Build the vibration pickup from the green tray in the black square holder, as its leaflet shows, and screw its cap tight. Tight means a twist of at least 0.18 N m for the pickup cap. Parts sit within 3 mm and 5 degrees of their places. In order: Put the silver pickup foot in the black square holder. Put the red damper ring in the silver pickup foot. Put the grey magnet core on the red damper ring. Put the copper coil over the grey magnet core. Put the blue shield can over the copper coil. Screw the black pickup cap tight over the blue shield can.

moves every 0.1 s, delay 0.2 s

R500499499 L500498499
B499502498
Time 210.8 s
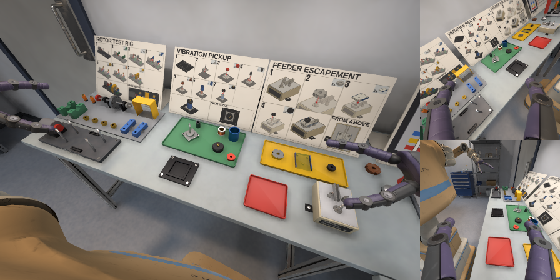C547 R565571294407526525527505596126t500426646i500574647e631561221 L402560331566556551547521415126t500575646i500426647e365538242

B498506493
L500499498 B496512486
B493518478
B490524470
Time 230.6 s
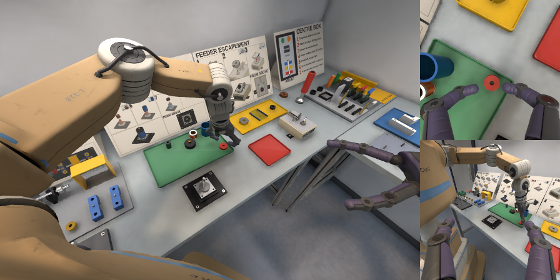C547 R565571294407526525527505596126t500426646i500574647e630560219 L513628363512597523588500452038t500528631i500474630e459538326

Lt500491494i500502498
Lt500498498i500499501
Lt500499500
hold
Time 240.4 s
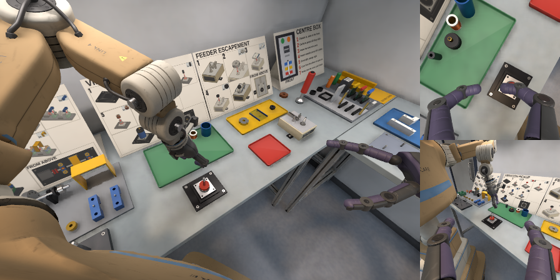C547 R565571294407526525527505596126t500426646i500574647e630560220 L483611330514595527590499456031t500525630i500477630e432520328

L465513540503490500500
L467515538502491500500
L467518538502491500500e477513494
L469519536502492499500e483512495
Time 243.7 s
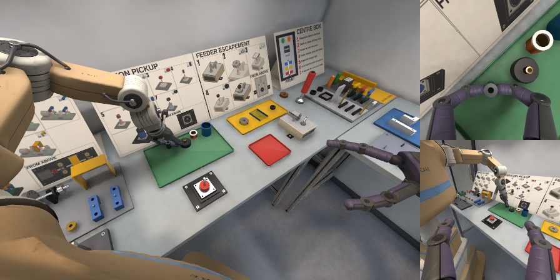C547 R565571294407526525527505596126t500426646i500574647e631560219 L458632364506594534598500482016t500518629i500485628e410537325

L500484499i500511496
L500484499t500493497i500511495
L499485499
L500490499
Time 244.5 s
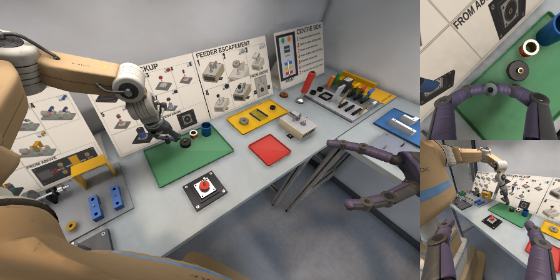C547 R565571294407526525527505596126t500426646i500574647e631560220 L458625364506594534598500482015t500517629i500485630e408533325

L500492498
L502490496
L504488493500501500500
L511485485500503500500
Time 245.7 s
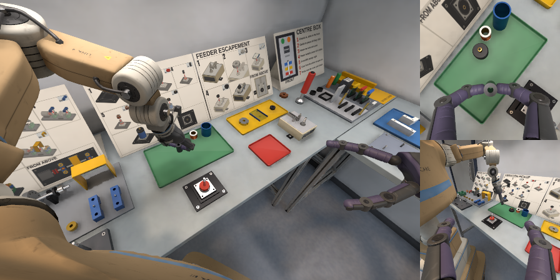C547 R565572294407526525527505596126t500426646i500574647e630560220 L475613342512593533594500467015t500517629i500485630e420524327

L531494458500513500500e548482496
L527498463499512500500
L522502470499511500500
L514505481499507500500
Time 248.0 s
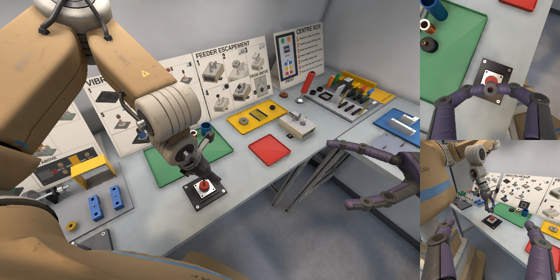C547 R565571294407526525527505596126t500426646i500574647e630560220 L495612316520594529581500442015t500517629i500485630e449518326

L499505499
L499509499
L498513499
L498516499
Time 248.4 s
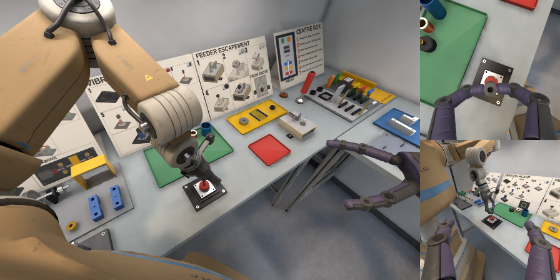C547 R565571294407526525527505596126t500426646i500574647e630560220 L495614316520594529581500442015t500517629i500485630e449519327

L499516499
L499513499
L499510499
L498507499
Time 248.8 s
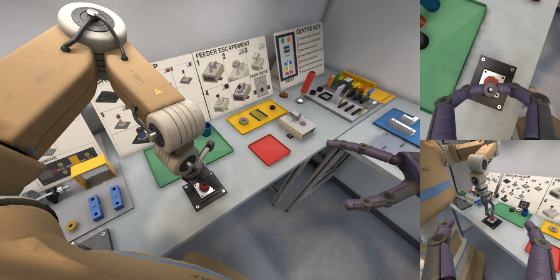C547 R565571294407526525527505596126t500426646i500574647e630560220 L495621316520594528581500442015t500517629i500485630e450526328

L499504499
hold
hold
hold
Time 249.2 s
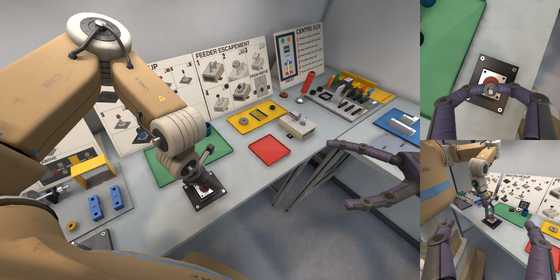C547 R565571294407526525527505596126t500426646i500574647e630560220 L495624316520594529581500442015t500517629i500485630e451529328

Lt500495500i500509498
Lt500505509i500496510
Lt500529518i500470519
Lt500548515i500448515
Lt500546506i500449505
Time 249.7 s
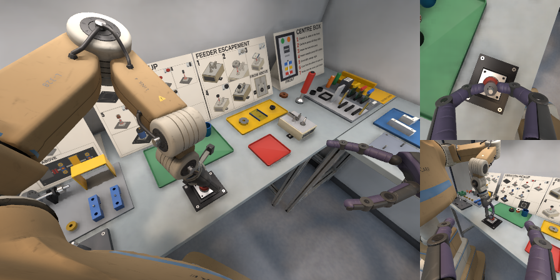C547 R565571294407526525527505596126t500426646i500574647e630560220 L495624316520594529581500442021t500520636i500483637e451529328

Lt500526499
Lt500511498
Lt500505499i500496499
hold
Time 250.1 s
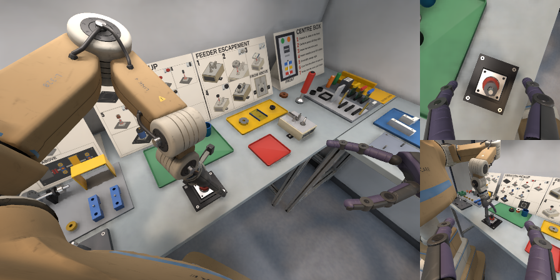C547 R565571294407526525527505596126t500426646i500574647e630560220 L495624316520594529581500442126t500571647i500428647e451529328

Lt500500499i500503500
L498497501t500488500i500512500
L498494503500499500500t500488500i500512500
L496491512500496500500t500489500i500511500
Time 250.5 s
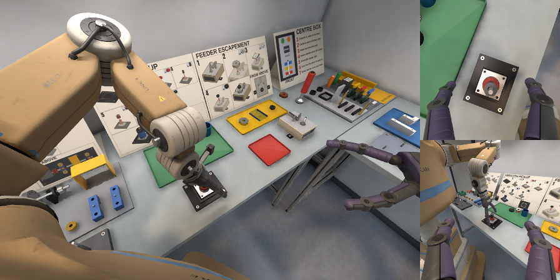C547 R565571294407526525527505596126t500426646i500574647e630560220 L495624316520594529581500442126t500573646i500429647e451529328

L494490523500493499500t500493500i500511500
L491490535500490499500t500495500i500511500e474492502
L489492544500489500500t500495500i500511500
L488495548501489500500t500494500i500511500
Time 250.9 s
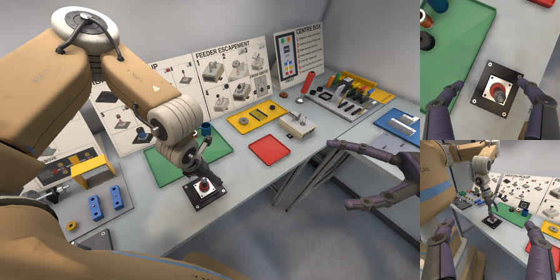C547 R565571294407526525527505596126t500426646i500574647e630560220 L494621324519594530585500448097t500558647i500445647e446527329

L487497549501489499500t500493500i500511500
L487499548501490499500t500492500i500512500
L487499550502491499500t500492500i500512500
L488500550502492499500t500492500i500506500
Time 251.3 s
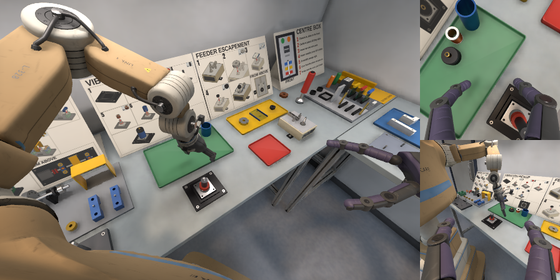C547 R565571294407526525527505596126t500426646i500574647e630560220 L489619343514594532592499462076t500550647i500458647e436526329

L488501550502493500500t500492500i500505500
L489503548502493500500t500492500i500504500
L489504544502494499500t500496500i500502500
L492504531501496499500t500492499i500514497
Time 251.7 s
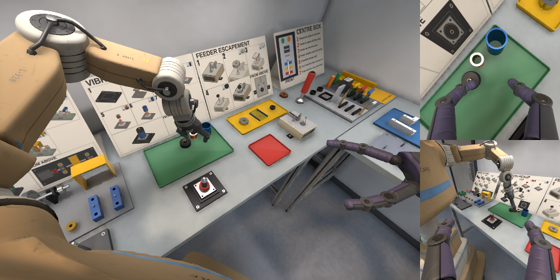C547 R565571294407526525527505596126t500426646i500574647e630560219 L485620365510593535596500472057t500540647i500467647e431528329

L496503517501498500500t500495500i500501500
L499502506t500498500i500501500
Lt500498500i500495501
L499499499
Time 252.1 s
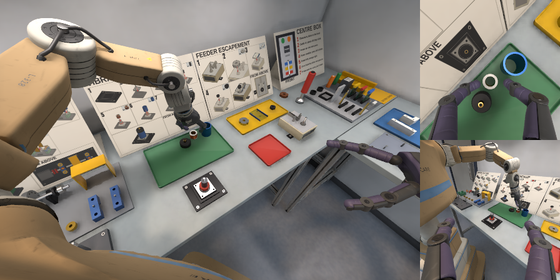C547 R565571294407526525527505596126t500426646i500574647e630560219 L482622376509593536597500478043t500533646i500473646e433531330

hold
hold
L499506499
L499514499
L498516499
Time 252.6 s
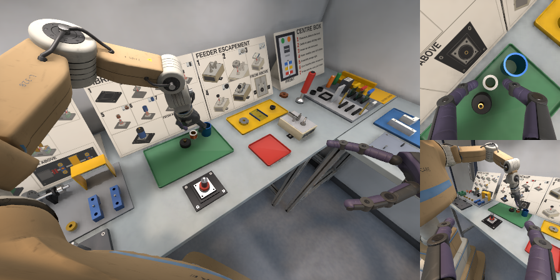C547 R565571294407526525527505596126t500426646i500574647e630560219 L482623377509593537597500478044t500531646i500470647e433531330

L499511499t500494500i500506500
L499507498t500488500i500512500
Lt500488500i500512500
L500500499t500496499i500506499
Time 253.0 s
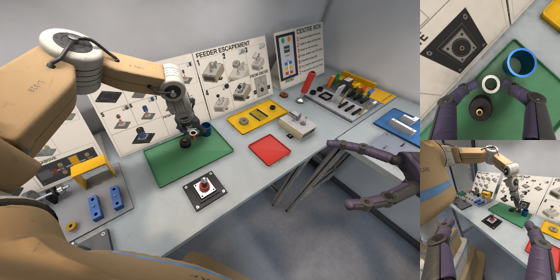C547 R565571294407526525527505596126t500426646i500574647e630560219 L482629377508593537597500478038t500528646i500473647e434535330

Lt500493497i500512495
Lt500488495i500520492
hold
L499496498t500486495i500519493
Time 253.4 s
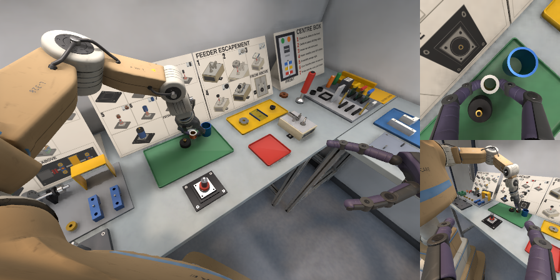C547 R565571294407526525527505596126t500426646i500574647e630560219 L482630377509593537597500478028t500522646i500478646e434536330

L499493498
L499488499
L499484500t500487496e501489499
L499483499
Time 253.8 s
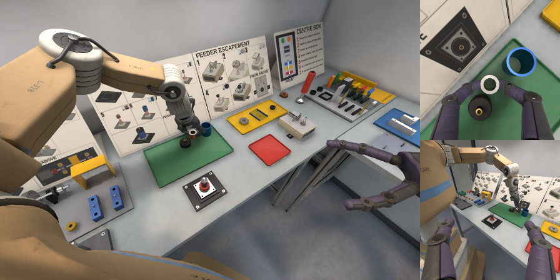C547 R565571294407526525527505596126t500426646i500574647e630560219 L482628377509593537597500477027t500522646i500479646e433535330

L499485499
L499491499
hold
hold
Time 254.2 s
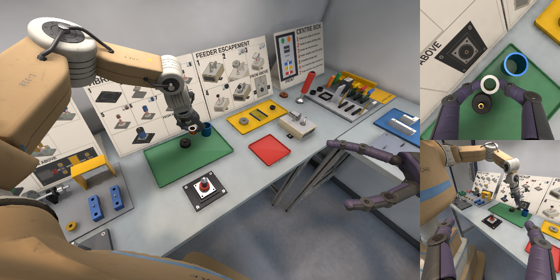C547 R565571294407526525527505596126t500426646i500574647e630560219 L482622377509592537597500477027t500522646i500479646e433531330

hold
L499495499
L499492498
L500490495
L501488491
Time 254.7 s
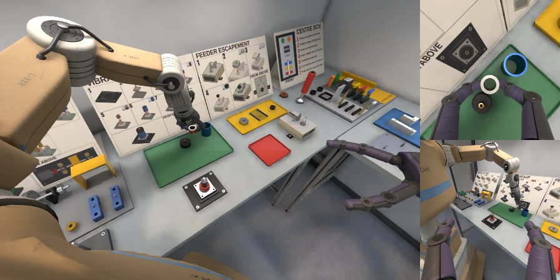C547 R565571294407526525527505596126t500426646i500574647e630560219 L482622377509593537597500478027t500522646i500479646e433530330

L504485480500501500500
L506483467500502500500
L509482456500501500500
L510483450500499500500
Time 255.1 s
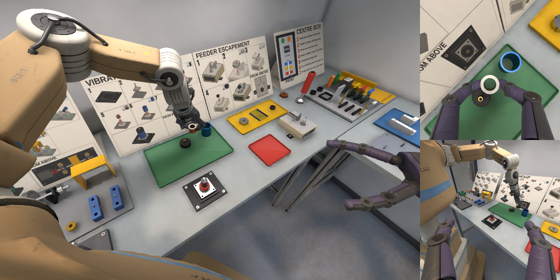C547 R565571294407526525527505596126t500426646i500574647e630560219 L483617373509593537597500477027t500522646i500479646e431527329

L511485447499497500500
L512488448499496500500
L512489447499496501500e532480495
L512491447500497501500e541474490
